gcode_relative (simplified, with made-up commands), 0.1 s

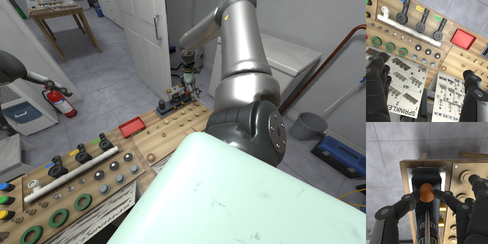R 446 -665 58, 0 0 -100, -96 28 0, 18, tips 0 -19 144, 23 78 145, 0 16 146, -23 78 145. L 557 -67 363, 0 0 -100, 0 -100 0, 126, tips 0 76 145, 23 -74 147, 0 -74 147, -23 -74 147. Camera 95 -67 620, 33 -52 -79, -84 -54 0

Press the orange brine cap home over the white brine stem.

T1 G91 G1 X0.0 Y-0.1 Z-1.1 A0.0 B0.0 C0.0 S3.0
